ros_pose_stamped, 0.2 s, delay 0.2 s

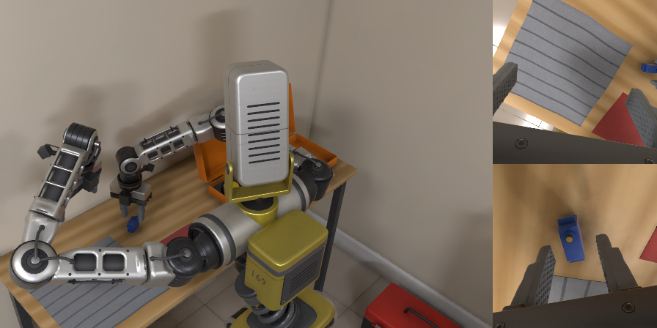R 456 82 57, 0 0 -100, -88 -48 0, 43. L 370 286 288, 19 7 -98, 34 -94 0, 110. Base. Camera -605 719 1208, 55 -57 -61, -69 -72 6
right_pose: {position: {x: 0.4562, y: 0.0816, z: 0.0567}, orientation: {x: -0.860, y: 0.511, z: 0.000, w: 0.001}}
right_gripper: {position: 0.0429}
left_pose: {position: {x: 0.3696, y: 0.2858, z: 0.2881}, orientation: {x: -0.979, y: -0.174, z: -0.102, w: 0.019}}
left_gripper: {position: 0.1100}
base: {forward: 0.0000, left: 0.0000, turn_left: 0.000}

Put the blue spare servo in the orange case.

right_pose: {position: {x: 0.4595, y: 0.0818, z: 0.0362}, orientation: {x: -0.859, y: 0.511, z: 0.000, w: 0.002}}
right_gripper: {position: 0.0529}
left_pose: {position: {x: 0.3699, y: 0.2858, z: 0.2884}, orientation: {x: -0.979, y: -0.174, z: -0.102, w: 0.019}}
base: {forward: -0.0002, left: 0.0000, turn_left: 0.000}
